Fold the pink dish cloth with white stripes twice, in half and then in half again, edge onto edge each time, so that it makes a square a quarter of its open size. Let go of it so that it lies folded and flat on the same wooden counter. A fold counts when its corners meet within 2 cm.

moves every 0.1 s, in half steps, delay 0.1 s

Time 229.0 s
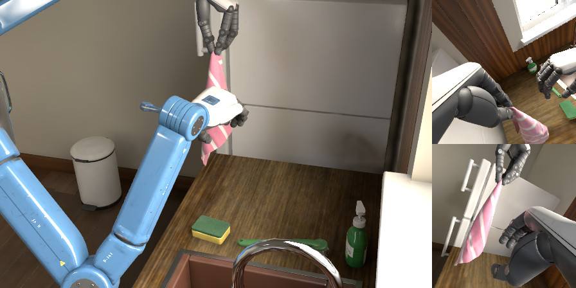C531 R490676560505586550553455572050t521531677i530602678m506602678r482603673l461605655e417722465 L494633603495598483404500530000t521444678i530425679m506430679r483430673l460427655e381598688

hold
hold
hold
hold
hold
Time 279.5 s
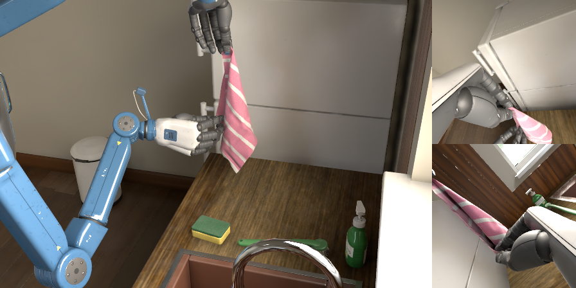C531 R491696607574518565566500425000t520557678i531573679m505571677r482570673l461573655e387746504 L501633604517598503513500401000t520443678i530425679m506430679r483430673l460427655e398584631

R491494491496496504500 L499498506498510500500
R487492487492494505500 L501498508500516500500
R484486483491492507500 L503500508500520500500
R484484478491492509500 L505500510500524498500
R485480469489490511500e527490471 L505502514498528498500
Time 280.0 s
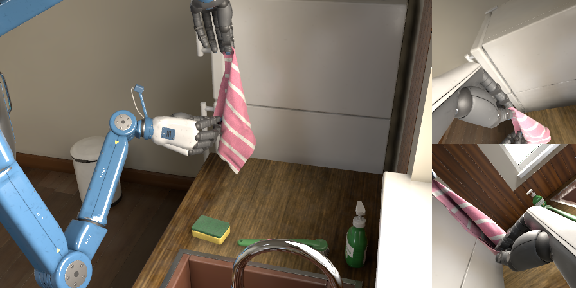C531 R488695603569526567570499428000t520557678i531573679m505571677r482570673l461573655e389745500 L503634606517598500497500400000t521444678i530425679m506430679r483430673l460427655e397583638

R487480467487488511500e533486467 L505504514498530500500
R491478467487488511500e535484468 L505506514500530500500
R493476467487490511500e535482472 L505508512500530498500e499520546
R492474465487490511500e537480472 L503510512498530498500e501534554
R496474464487488511500e540478474 L503510514498530500500e499530550
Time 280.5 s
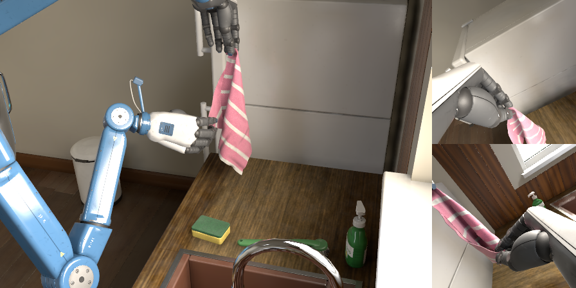C531 R485690594558541570577499436000t520557677i531574679m505571677r482570673l461573655e397741491 L505636608516599495469500405000t521444678i530425679m506430679r483430673l460427655e395586651

R498474464487488511500e544478474 L501510514498530500500m500505497
R500472464487490511500e546474477 L501510510498530498500
R502468464483490512500e555468482 L499512508498532498500
R504468461479490512500e563464486 L499514510498534498500
R508466459479490512500e567460489 L499520510498534498500
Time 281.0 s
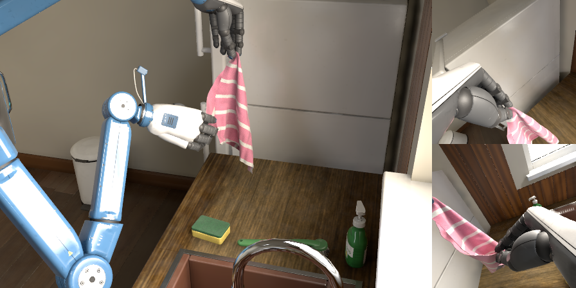C531 R486684583546556569583500445000t520557677i531574679m505571677r482570673l461573655e410734485 L507640611514599490442500419000t521444678i530425679m506430678r483430673l460427655e392589664

R510464459477490512500e567456489 L501524510498534498500
R512460455477490512500e567450489 L501528508498534500500
R513458450477490512500 L499532508498536500500
R517456448477490512500 L497534508498536498500
R519456450477490512500 L497536510498534498500
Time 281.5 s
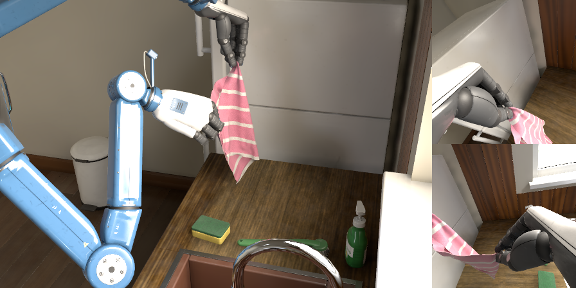C531 R489676570532574559588499453000t520558677i531574679m505571677r482570673l461573655e427721481 L508649612510599486418500442000t521444678i530425679m506430678r483430673l460427655e389597676

R519458454481492510500e558436474 L497536508498530498500
R518462456483492510500e556416436 L497536506496528500500
R516466460485494510500e550404419 L496530504496524500500
R513468465487494507500e539414430 L496524502498522498500
R509476473490496505500e524442455 L494516503498516498500
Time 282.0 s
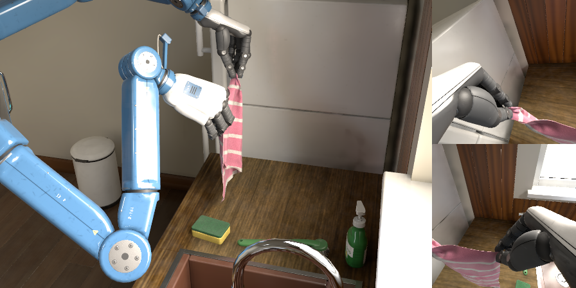C531 R494668558522585548591500459000t520558677i531574679m505571677r482570673l461573655e440700466 L508658614506598484406500465000t521444678i530425679m506430678r483430673l460427655e386605684

R505484485494498503500e512466475 L494510505498508500500
R502490496e505482487 L496504504498504500500
R498494498498498500500e502496496
Re500502502 L496498500500500498500
hold
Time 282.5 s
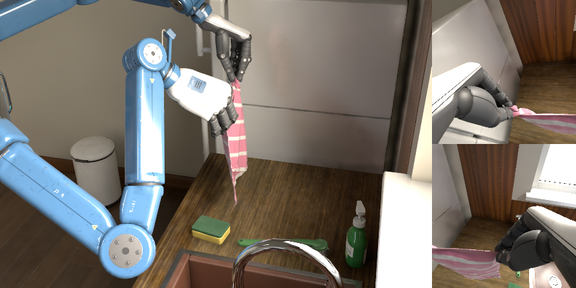C531 R495666556520587545592500461000t520558677i531574679m505571677r482570673l461573655e442695463 L508660614505598483405500469000t521444678i530425679m506430678r483430673l460427655e386607686

hold
hold
hold
hold
hold
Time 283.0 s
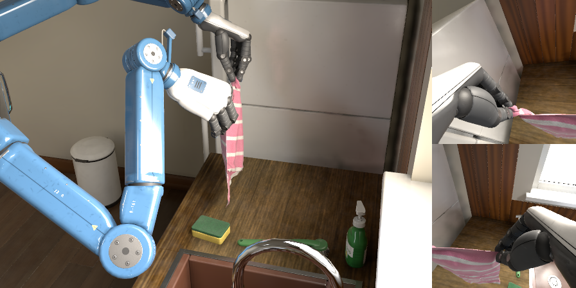C531 R495666555520587545592500461000t520558677i531574679m505571677r482570673l461573655e442695463 L508660614506598483405500469000t521444678i530425679m506430678r483430673l460427655e386607686

hold
hold
hold
hold
hold
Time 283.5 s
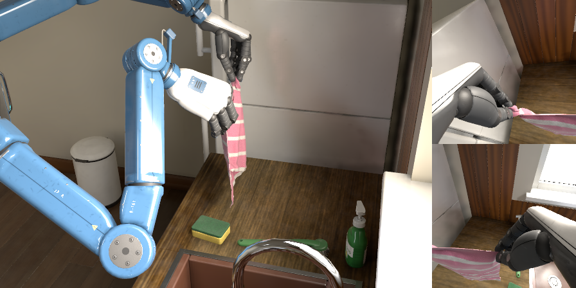C531 R495666555520587545592500461000t520558677i531574679m505571677r482570673l461573655e442695463 L508660614506598483405500469000t521444678i530425679m506430678r483430673l460427655e386607686

hold
hold
hold
hold
hold
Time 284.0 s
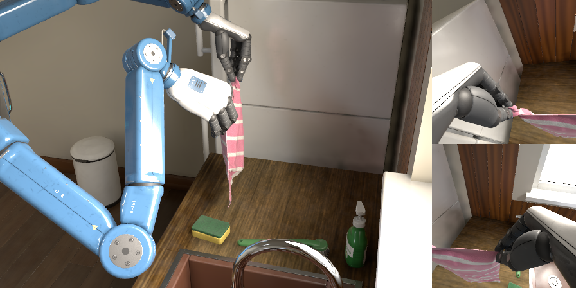C531 R495666555520587545592500461000t520558677i531574679m505571677r482570673l461573655e442695463 L508660614506598483405500469000t521444678i530425679m506430678r483430673l460427655e386607686

hold
hold
hold
hold
hold
hold
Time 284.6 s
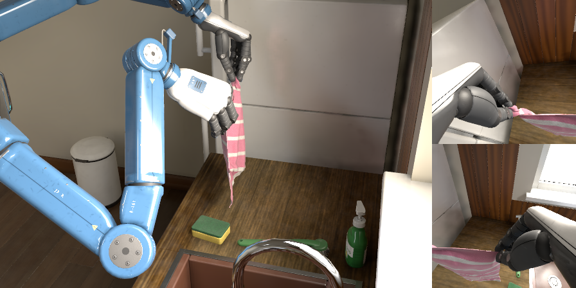C531 R495666555520587545592500461000t520558677i531574679m505571677r482570673l461573655e442695463 L508660614506598483405500469000t521444678i530425679m506430678r483430673l460427655e386607686

hold
hold
hold
hold
hold
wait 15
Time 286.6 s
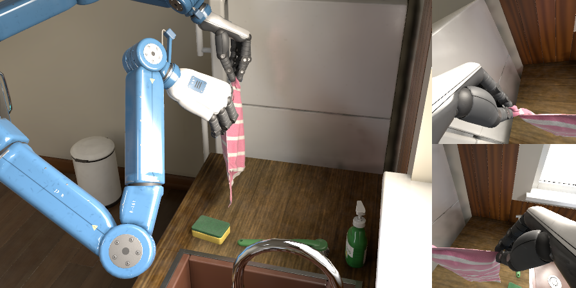C531 R495666555520587545592500461000t520558677i531574679m505571677r482570673l461573655e442695463 L508660614506598483405500469000t521444678i530425679m506430678r483430673l460427655e386607686

hold
hold
hold
hold
hold
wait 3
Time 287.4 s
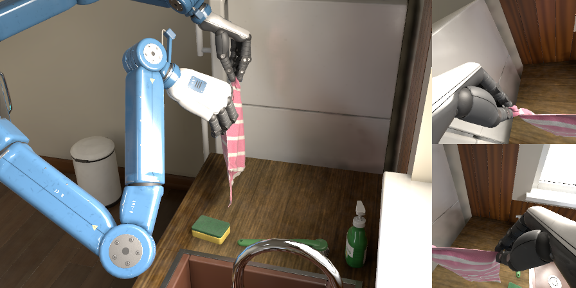C531 R495666555520587545592500461000t520558677i531574679m505572677r482570673l461573655e442695463 L508660614506598483405500469000t521444678i530425679m506430678r483430673l460427655e386607686

hold
hold
hold
hold
hold
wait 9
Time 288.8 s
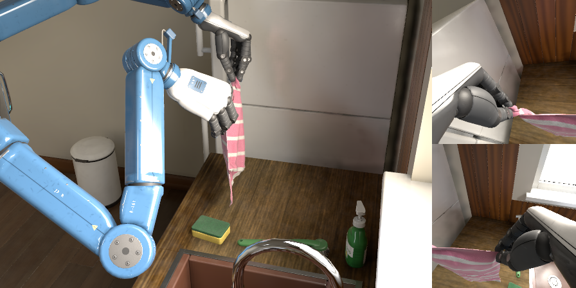C531 R495666555520587545592500461000t520558677i531574679m505572677r482570673l461573655e442695463 L508660614506598483405500469000t521444678i530425679m506430678r483430673l460427655e386607686

hold
hold
hold
hold
hold
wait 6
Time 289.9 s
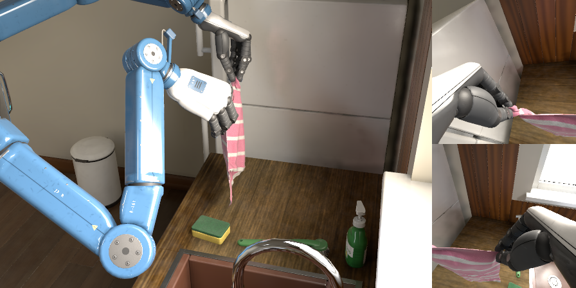C531 R495666555520587545592500461000t520558677i531574679m505572677r482570673l461573655e442695463 L508660614506598483405500469000t521444678i530425679m506430678r483430673l460427655e386607686

hold
hold
hold
hold
hold
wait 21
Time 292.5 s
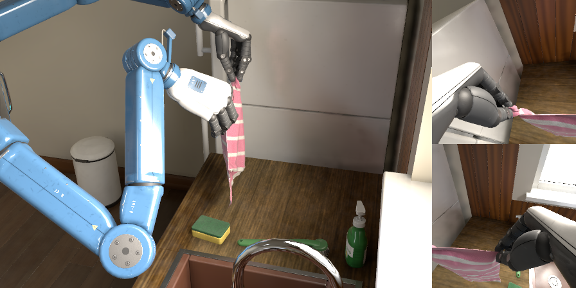C531 R495666555520587545592500461000t520558677i531574679m505572677r482570673l461573655e442695463 L508660614506598483405500469000t521444678i530425679m506430678r483430673l460427655e386607686

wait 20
L496498502
R496494502498498500500e504490498 L496500502498502500500
R498488504494496501500e511478493 L496504502496504500500
R501480506488492499500e523454490 L494510501494508499500
R501472508484488500500e529440485 L492516501492512499500
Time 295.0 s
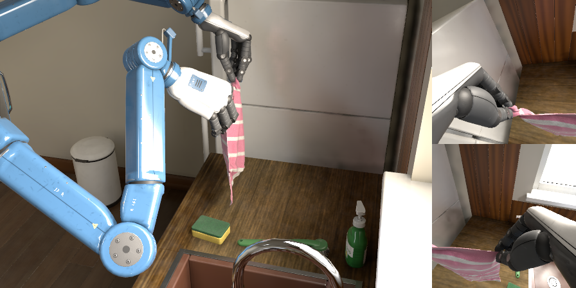C531 R495665556519588543593499463000t520558677i531574679m505572677r482570673l461573655e445689461 L508661614505598481404500471000t521444678i530425679m506430678r483430673l460427655e385609687

R503466510478484498500e533426487 L492520499488516497500
R505462510476482498500e533420491 L491522495486516497500
R505462512476482500500e532422495 L489526493486516497500
R505462512476480500500e528424499 L489526489486518497500
R505464512476480498500e524426504 L487530487486518497500
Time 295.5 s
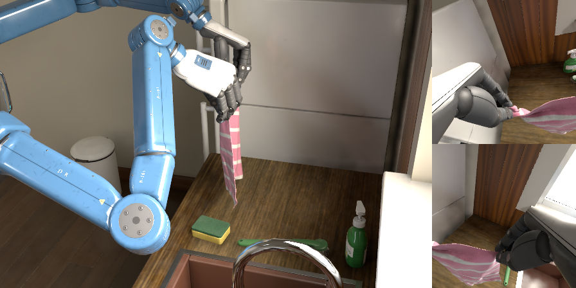C531 R497657558514596525597492478000t520558677i531574679m505572677r482570673l461573655e454668460 L507667612503595470401499486000t521444678i530425679m506430678r483430673l460427655e383619693

R505464514476480498500e523430508 L487530487484516498500
R508466515476482498500e523434512 L486530485478510498500
R508468517476482498500e520438514 L486534483474504499500
R506468519476482498500e518442518 L484538478472502499500
R506466521476480498500e519444526 L483536470472502499500
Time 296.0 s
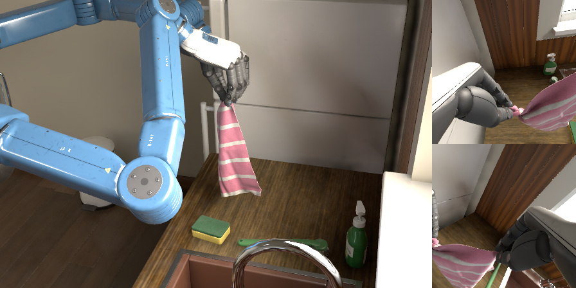C531 R500649560512599502599488498000t520558677i531574679m505572677r482570673l461573655e460650463 L504676607501588453400499496000t521443678i530425679m506430678r483430673l460427655e380633698

R506472523476480498500e517448528 L482542462472502499500e492570505
R507472525476482498500e515448529 L484538459472502499500
R506474523480484498500e513458529 L484534461476502498500
R504480520482486498500e511470527 L482534464480500500500
R502486516488490499500e508476517 L485526471484500500500
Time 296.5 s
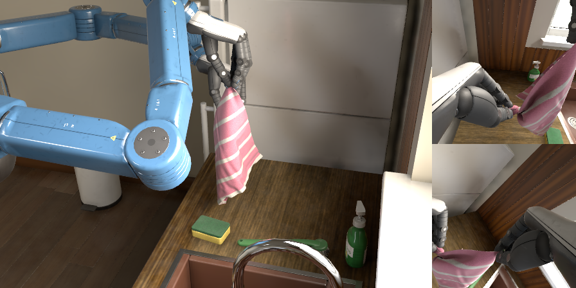C531 R503643565514597482598489517000t520558677i531574679m505572677r482570673l461573655e464637471 L501687596501575434400500499000t521443678i530425679m506430678r483430673l460427655e377649699

R499486510494494499500e503476508 L490508483490500499500m500504498
R496494504 L493506493t501488496i500507498m500499499r499495501l500495501
L496498498498500500500t501503498i500495499m500488500r500491500l499490501
L496500500t500512499i500487500m500479502r500485500l500482500
Lt500515500i500485500m500483500l501487500
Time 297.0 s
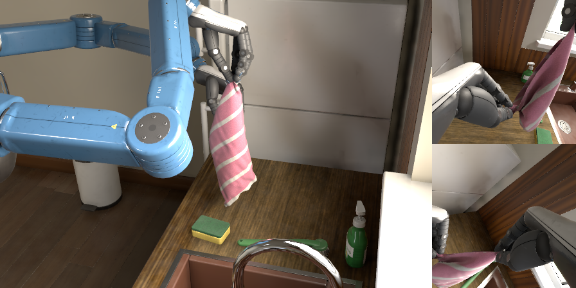C531 R504641567515596477597489521000t520558677i531574679m505572677r482570673l461573655e464633472 L499689592500571429400499499000t521444676i530423679m505423678r482424673l460419655e377652699

Li500488499m500492499r500489500l501491500
Lt500504500i500496499
Li500500499l500498500
Lr500498500l500498500
L492498505498498498500t500504500i500497500m500496500r500495500l500495500
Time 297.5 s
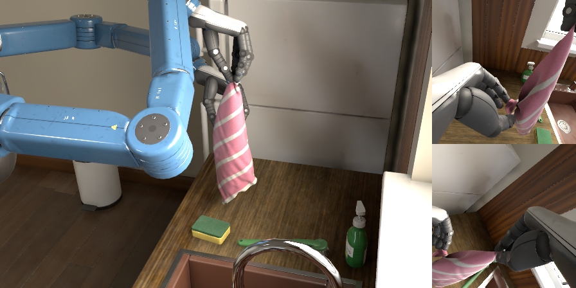C531 R504641567515596478597489521000t520558677i531574679m505572677r482570673l461573655e464634472 L500689592500571429400499499025t521457676i530410678m505410678r482410673l461407655e377652699

L489502509494498499500t500507500i500493500m500492500r500492500l500492500
L484508518488496499500t500510500i500490500m500490500r500490500l500490500
L478514524484492500500t500509500i500491500m500491500r500492500l500492500
L475520533480490498500
L473522531476490498500
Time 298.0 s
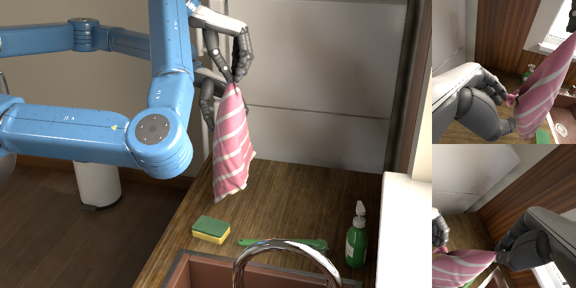C531 R504641567515596478597489521000t520558677i531574679m505572677r482570673l461573655e464634472 L497691596505564423400500494048t521468676i530399678m505399678r482398673l461395655e369660705

L475526527476490498500
L478526520474490499500
L481528514472490497500
L481532512467490495500
L481532510465488493500
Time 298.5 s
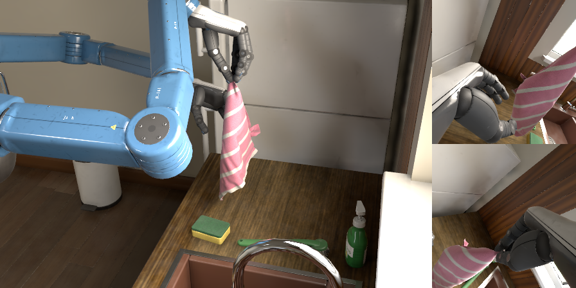C531 R504641567515596478597489521000t520558677i531574679m505572677r482570673l461573655e464634471 L492698601514544411401500485050t521469676i530398678m505397678r482397673l461395655e357676708

L483534510465488495500
L486530505469490495500
L488528503473492495500
L492518499479494496500
L494510499488496497500
